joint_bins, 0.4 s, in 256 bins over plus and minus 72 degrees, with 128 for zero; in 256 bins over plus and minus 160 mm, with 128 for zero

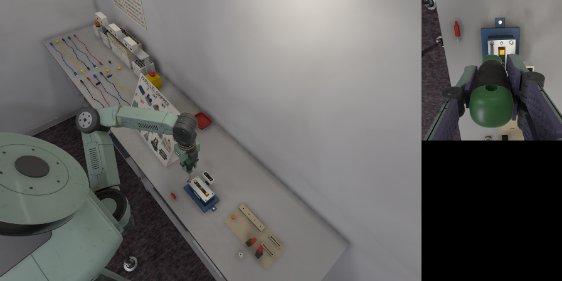R joints -66 116 61 121 52 98 -146, 559 -29 232, 0 0 -100, 99 -15 0, 30. Torso joints 611. Base. Camera 232 -424 1094, 45 39 -81, 68 -73 3

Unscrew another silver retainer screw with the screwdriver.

132 124 125 126 129 134 141 1 129 128 128 128
